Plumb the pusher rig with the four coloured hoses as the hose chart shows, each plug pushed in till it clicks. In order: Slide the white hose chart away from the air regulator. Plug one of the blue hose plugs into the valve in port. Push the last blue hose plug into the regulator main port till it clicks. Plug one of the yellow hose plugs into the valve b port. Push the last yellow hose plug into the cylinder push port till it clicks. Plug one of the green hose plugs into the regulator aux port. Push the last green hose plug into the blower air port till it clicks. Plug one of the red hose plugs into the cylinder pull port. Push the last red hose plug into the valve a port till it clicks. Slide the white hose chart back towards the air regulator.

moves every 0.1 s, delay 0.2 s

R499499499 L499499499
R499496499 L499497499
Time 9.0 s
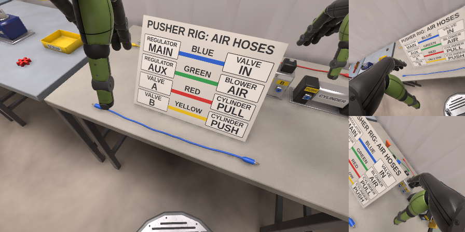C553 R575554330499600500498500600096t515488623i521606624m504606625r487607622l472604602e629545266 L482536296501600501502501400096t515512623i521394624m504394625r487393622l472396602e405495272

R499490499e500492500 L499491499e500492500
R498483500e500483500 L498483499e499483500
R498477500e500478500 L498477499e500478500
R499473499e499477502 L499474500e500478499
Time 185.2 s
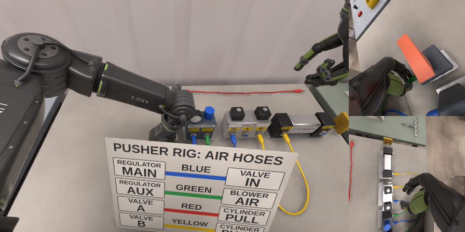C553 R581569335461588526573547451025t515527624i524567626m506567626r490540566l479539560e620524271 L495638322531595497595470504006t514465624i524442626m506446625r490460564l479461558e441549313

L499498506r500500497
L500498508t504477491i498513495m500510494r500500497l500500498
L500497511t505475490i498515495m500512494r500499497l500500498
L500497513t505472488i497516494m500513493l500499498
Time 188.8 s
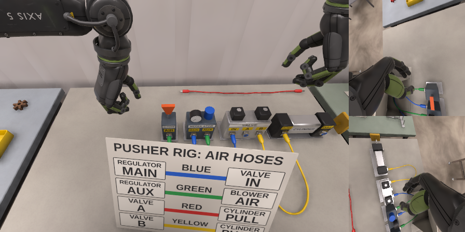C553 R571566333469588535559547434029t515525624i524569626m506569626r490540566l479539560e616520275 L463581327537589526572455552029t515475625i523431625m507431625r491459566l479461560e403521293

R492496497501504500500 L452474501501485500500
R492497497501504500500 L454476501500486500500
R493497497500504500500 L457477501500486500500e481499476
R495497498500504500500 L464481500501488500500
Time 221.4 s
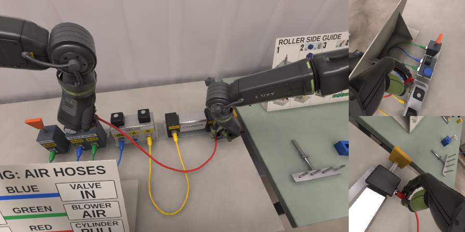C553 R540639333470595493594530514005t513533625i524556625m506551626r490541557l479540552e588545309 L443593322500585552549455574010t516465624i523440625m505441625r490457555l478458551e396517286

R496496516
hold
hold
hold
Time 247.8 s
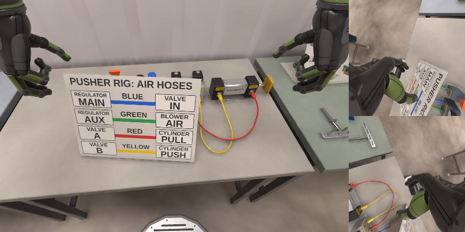C553 R567564331472588538552547429073t515503625i524591625m506591625r490540566l479539560e615517276 L432564329526588539550453573073t515497624i524409625m506410625r490460566l479461560e385520274

hold
hold
hold
hold
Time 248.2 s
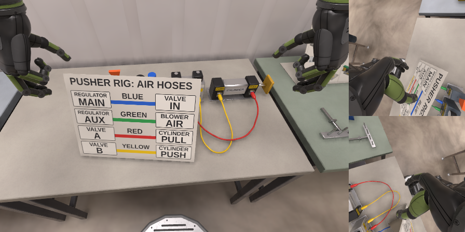C553 R567564331472588538552547429073t515503625i524591625m506591625r490540566l479539560e615517276 L432564329526588539550453573073t515497624i524409625m506410625r490460566l479461560e385520274

done
